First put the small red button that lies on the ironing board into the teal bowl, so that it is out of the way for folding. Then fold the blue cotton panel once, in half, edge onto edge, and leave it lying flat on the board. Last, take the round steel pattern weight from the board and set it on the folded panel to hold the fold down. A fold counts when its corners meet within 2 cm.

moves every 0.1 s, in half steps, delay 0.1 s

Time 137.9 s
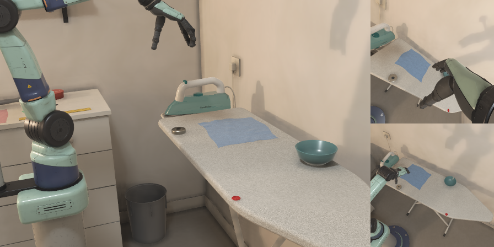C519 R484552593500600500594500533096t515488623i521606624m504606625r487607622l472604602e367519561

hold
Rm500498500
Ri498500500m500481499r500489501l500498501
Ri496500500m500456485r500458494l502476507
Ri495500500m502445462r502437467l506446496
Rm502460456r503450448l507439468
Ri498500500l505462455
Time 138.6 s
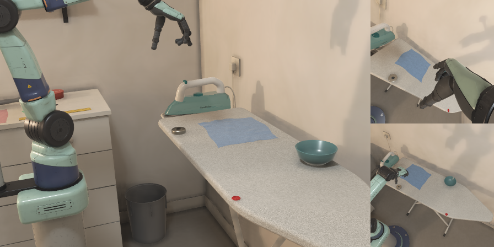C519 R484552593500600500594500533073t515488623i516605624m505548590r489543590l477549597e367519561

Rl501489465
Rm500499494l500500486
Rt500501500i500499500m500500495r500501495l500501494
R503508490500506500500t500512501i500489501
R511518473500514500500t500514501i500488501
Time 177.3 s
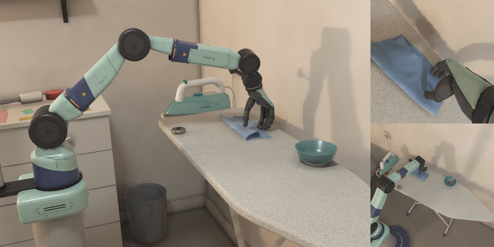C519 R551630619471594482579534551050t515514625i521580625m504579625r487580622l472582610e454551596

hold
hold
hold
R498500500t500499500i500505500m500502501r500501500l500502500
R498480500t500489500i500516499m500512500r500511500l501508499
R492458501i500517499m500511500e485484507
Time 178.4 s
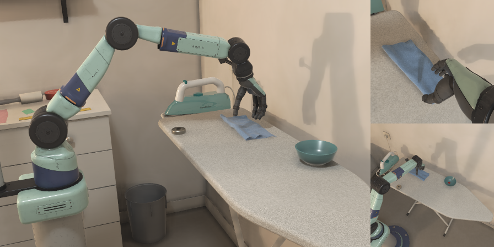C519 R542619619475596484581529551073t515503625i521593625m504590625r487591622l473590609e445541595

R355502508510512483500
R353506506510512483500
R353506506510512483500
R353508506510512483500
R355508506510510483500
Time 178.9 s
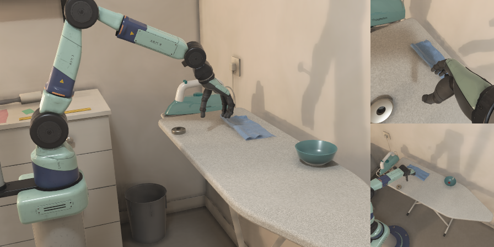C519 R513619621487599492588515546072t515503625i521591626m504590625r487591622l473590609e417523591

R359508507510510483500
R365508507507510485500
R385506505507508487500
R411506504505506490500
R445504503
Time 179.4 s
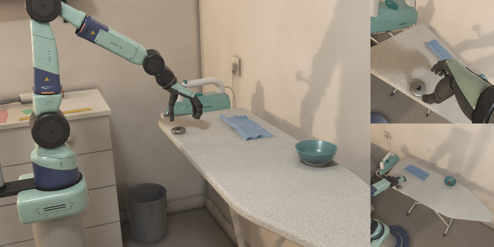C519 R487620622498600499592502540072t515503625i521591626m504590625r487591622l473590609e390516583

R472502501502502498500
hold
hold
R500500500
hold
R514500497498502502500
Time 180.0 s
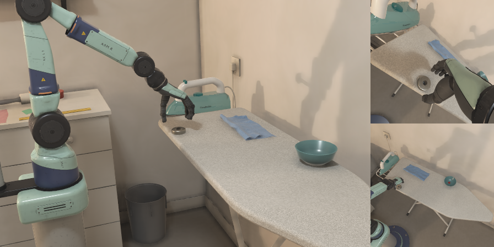C519 R482621622500600501592500539072t515503625i521591626m504590625r487591622l473590609e384516581

R535500491498502504500
R568500482497504508500
R599498473497506510500
R624498466495508514500
R636498463495508514500
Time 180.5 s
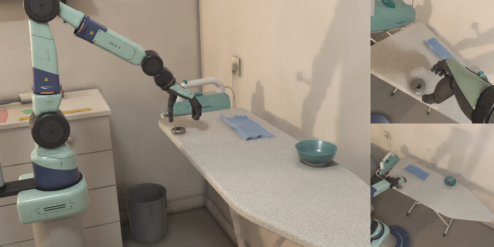C519 R491621620496600499593504537072t515503625i521591626m504590625r487591622l473590609e391516584

R640498461494508516500
R642500461495510514500
R643500459495510514500
R643500459495510514500
R638504461495510514500
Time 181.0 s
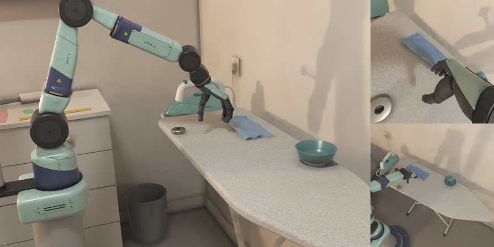C519 R518620613486599496594515531072t515503625i521591626m504590625r487591622l473590609e416523590

R632516464495508514500
R605532472495506512500
R566548480
R531550491
R510544497
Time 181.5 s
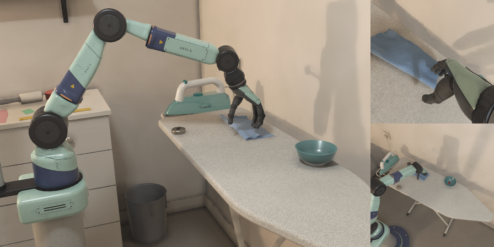C519 R541624606476597493593525525072t515503625i521591626m504590625r487591622l473590609e438536593

R502530500
R500516500
R500506500
hold
hold
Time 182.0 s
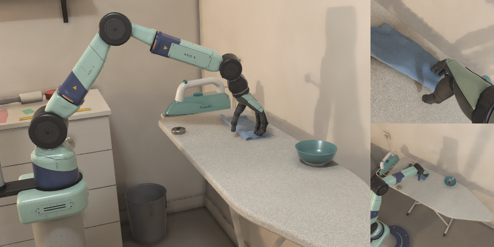C519 R543630606477597493594524525072t515503625i521590626m504590625r487591622l473590609e441538593

R492502499500504500500
R484502498500508500500
R478502500500512500500
R476502500500512502500
R482502500500510502500i500499499
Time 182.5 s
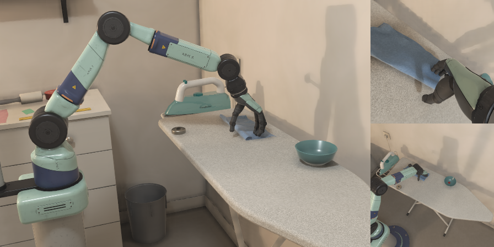C519 R541630606477597494595524522073t515503625i521591626m504590625r487591622l473590609e439537594

hold
Ri500498500
hold
Ri500500501
hold
R500496500
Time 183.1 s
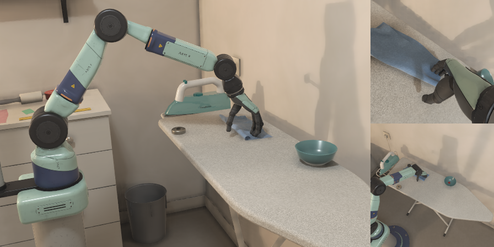C519 R539630606476597495595524518072t515503625i521590626m504591625r487591622l473590609e438536595

R500488500
R496470502
R492444503
R469436509500496498500
R436442520503492492500
R401462529503488488500
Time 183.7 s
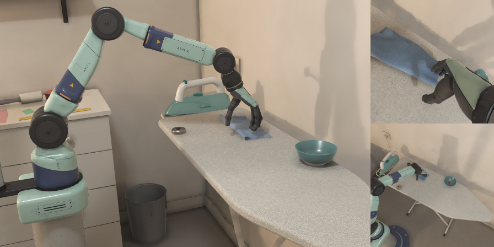C519 R538623606476597495595524518072t515503625i521590626m504590625r487591622l473590609e434533594

R380482535506488484500
R372496538504486484500
R368504540506486484500
R368506540503486486500
R366508537505486486500
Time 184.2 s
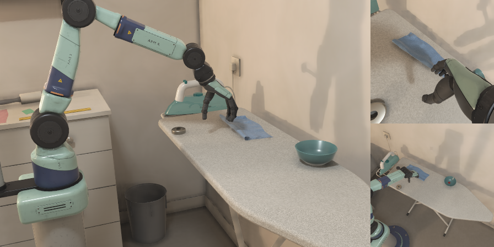C519 R516619613486599496595514527072t515503625i521590626m504590625r487591622l473590609e413522591

R370508538505486486500
R372508536505486486500
R386506533503488488500
R407504525503490490500
R436504518503494494500
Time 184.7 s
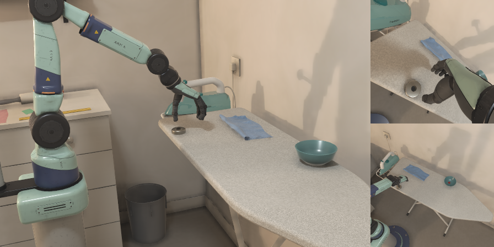C519 R490620620497600499593504536072t515503625i521590626m504590625r487591622l473590609e390516584

R465502511502496496500
hold
hold
R498500500
hold
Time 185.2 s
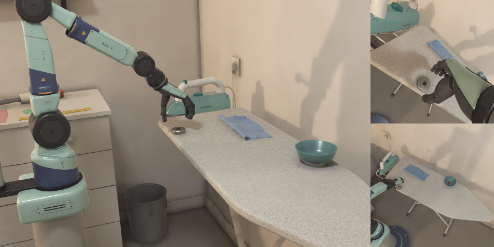C519 R482620623500600500592500539072t515503625i521590626m504590625r487591622l473590609e384516581

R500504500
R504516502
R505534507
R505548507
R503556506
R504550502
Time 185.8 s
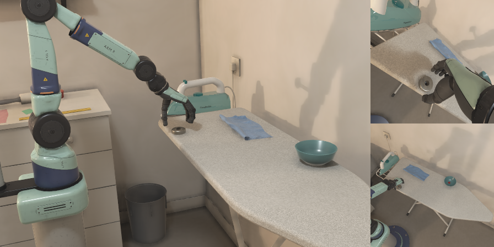C519 R483626623500600500592500539072t515503625i521590626m504590625r487591622l473590609e387516582

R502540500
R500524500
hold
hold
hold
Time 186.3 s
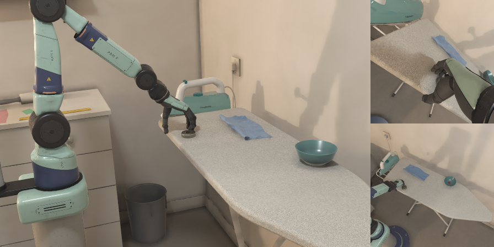C519 R483632624500600500592500539072t515503625i521590626m504590625r487591622l473590609e392517585

hold
R500480500
R504458496
R520442480
R540444458
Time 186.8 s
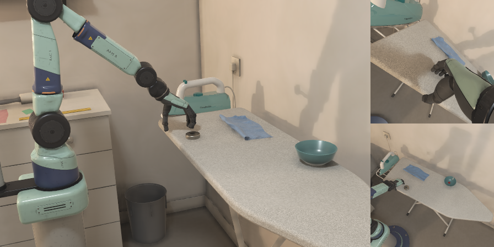C519 R484627623500600500592500539072t515503625i521590626m504590625r487591622l473590609e389516583

R563462434
R572488424
R560524435
R540548456
R520556478
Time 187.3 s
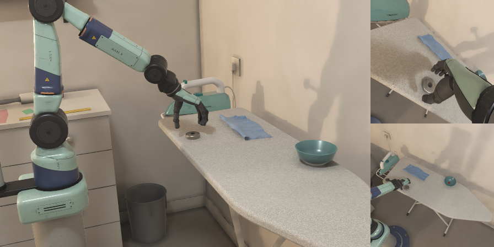C519 R495625612500600500592500539072t515503625i521590626m504590625r487591622l473590609e394517583

R509548491
R502530498
hold
hold
hold
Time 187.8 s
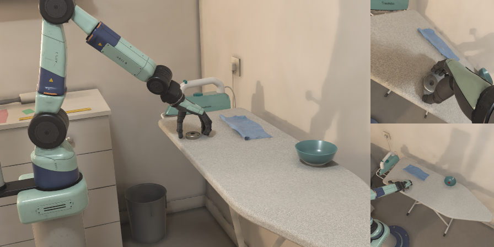C519 R497632610500600500592500539072t515503625i521590626m504590625r487591622l473590609e401518583

hold
Rt500504500i500497500m500495500r500496500l500493501
hold
Rt500504500i500497500m500495500r500496500
Rt500504500i500496500m500495500r500496500l500496500
Rt500504500m500495500r500496500
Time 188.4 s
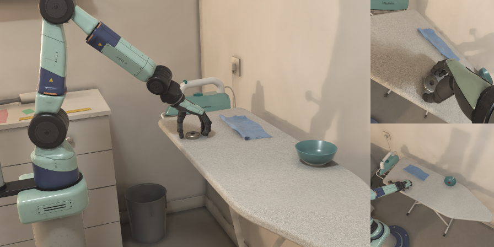C519 R497632610500600500592500539064t515507625i521587626m504585625r487587622l473583610e401518583

Rt500504500i500496500m500495500r500495500l500497500
Rt500504500i500496500m500495500r500495500l500497500
Rt500504500i500496500m500495500r500495500l500497500
Rt500504500i500496500m500495500r500495500l500497500
Rt500504500i500495500m500495500r500495500l500497500
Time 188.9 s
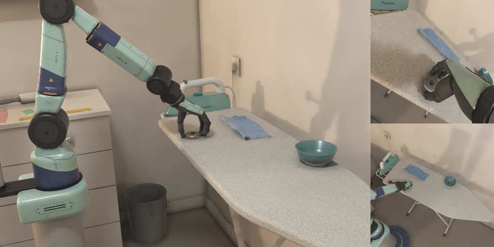C519 R497632610500600500592500539051t515513625i521581626m504577625r487579622l473577610e401518583

Rt500504500i500495500m500501500r500494500l500497500
Rt500499500i500494500m500501500r500494500l500497500
Rt500499500i500494500r500494500l500496500
Rt500506499i500497499m500497499r500498500l500498500
Rt501518498i500493499m500495499
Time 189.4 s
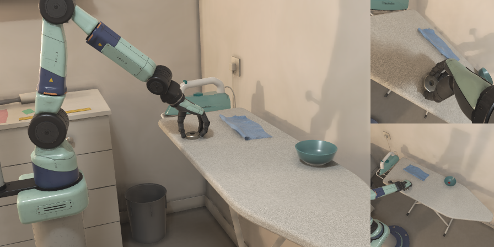C519 R497632610500600500592500539048t515513625i521575626m504578625r487570622l473572610e401518583

Rt502527494i500489497m500493498
Rt502527494i500487497m500493498
Rt502527494i499484497m500491498r500498500l500499500
Rt502525494m500489498
hold
hold
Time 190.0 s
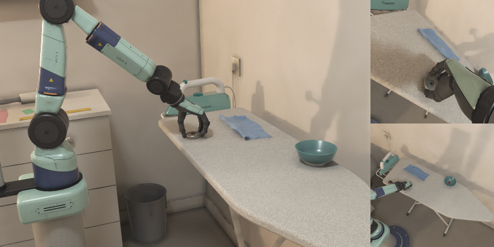C519 R497632610500600500592500539043t515518624i521575626m504577625r487569622l473571610e401518583

hold
R500478498500502500500
R504456500500504500500
R519426508500506500500
R541414516500506500500
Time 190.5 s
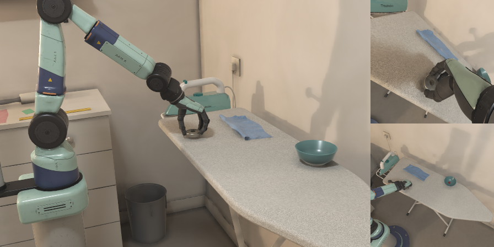C519 R497628610500600500592500538043t515517624i521575626m504576625r487569622l473571610e399518583

R572424527500508500500
R597450535500510500500e554514539
R616476543500510500500
R624490548498508500500
R626496548498508500500
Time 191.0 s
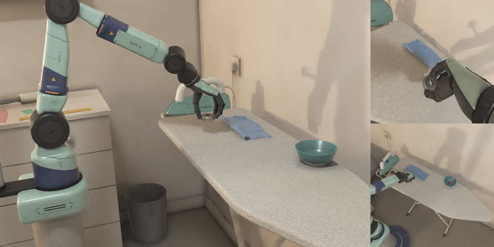C519 R515617617499600500595501532043t515517624i521575626m504576626r487569622l473571610e407520591

R626498548500508498500
R624504548500510498500
R620514548500510498500
R599540540
R574562527
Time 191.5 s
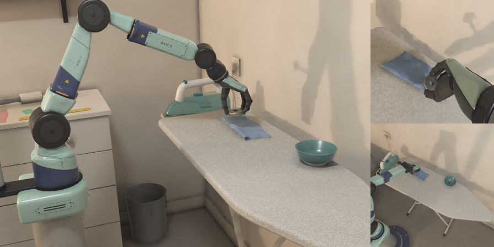C519 R538618626499600500596501527043t515518624i521575626m504576626r487569622l473571610e423528600

R543568516t501526494
R522558506
R508544501
R502534500
hold
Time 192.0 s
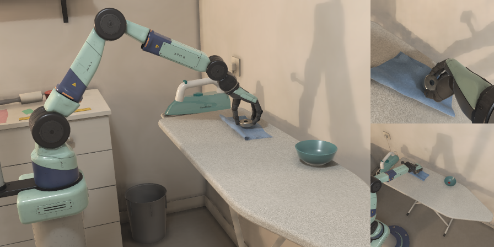C519 R545629628500600499597500526043t515518624i521575626m504576626r487569622l473571610e434536604

Rt502528493i500483496r500498500l500498500
hold
R500500500
Rr500497499
hold
R500500500
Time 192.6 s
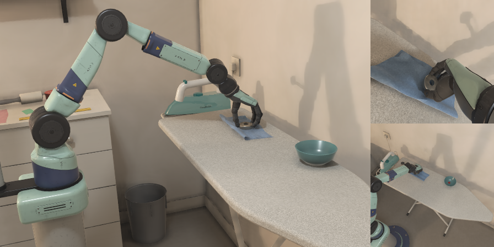C519 R545631629500600500597500526043t515517624i521575626m504576626r487568622l473569610e435536604

hold
R500502500
hold
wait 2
Rt502521496i499487498m500492499
Rt500507499i500496499m500497499r500499500
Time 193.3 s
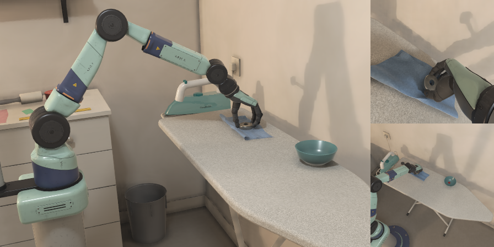C519 R545632629500600500597500526043t515517624i521575626m504576626r487567622l473569610e435536604

Rt500499500i500501500m500501500r500501500l500501500
Rt500497500i500503500m500503500r500504500l500504500
Rt500496500i500505500m500505500r500505500l500506500
Rt500492500i500509500m500510500r500517500l500516500
Rt500494500i500507500m500506500
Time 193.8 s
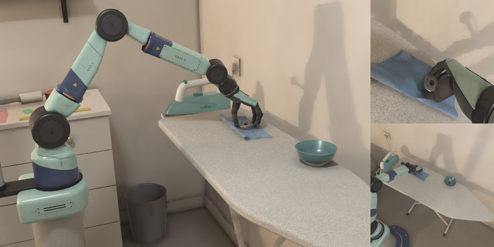C519 R545632629500600500597500526052t515513625i521579626m503580626r487571622l472574610e435536604

Rt500497500
hold
hold
Rm501499500
hold
Rr501500500
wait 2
R500476500
R498448500
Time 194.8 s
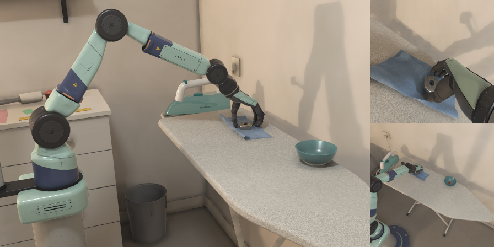C519 R545632629500600500597500526060t515510625i521585626m504585626r488585622l472586610e435536604

R492410497
R482386496
R463374490
R441374484
R416388478
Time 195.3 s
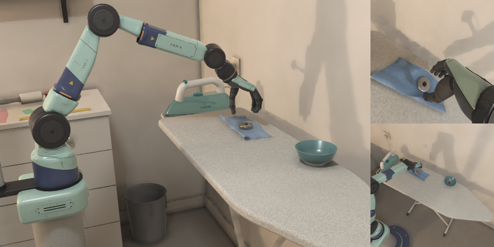C519 R543616628500600500597500526061t515509625i521585626m504584626r488585622l472586610e428531602

R398404472
R388416469
R388424471
R402438475
R423452481
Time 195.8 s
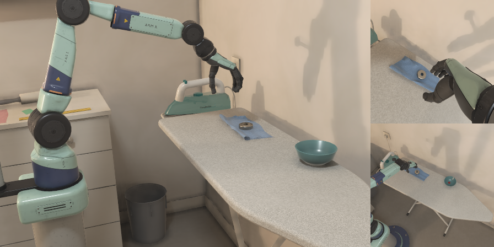C519 R522594622501600500597499526061t515509625i521585626m504584626r488585622l472586610e403519592

R453472487
hold
R492496497
hold
hold
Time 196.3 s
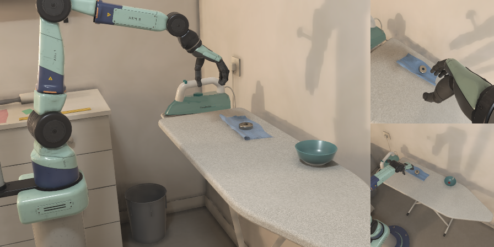C519 R514589620500600500597500526061t515509625i521585626m504584626r488585622l472586610e397518589

hold
hold
hold
hold
hold
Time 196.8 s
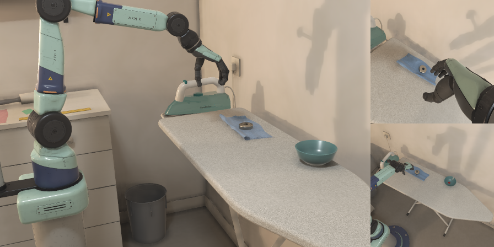C519 R514589620500600500597500526061t515509625i521585626m504584626r488585622l472586610e397518589

hold
hold
hold
hold
hold
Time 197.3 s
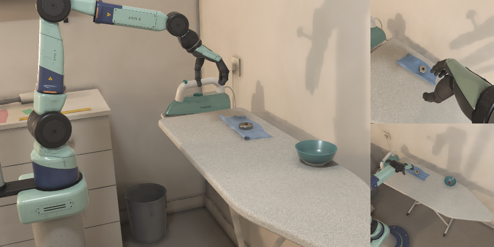C519 R514589620500600500597500526061t515509625i521585626m504584626r488585622l472586610e397518589

done
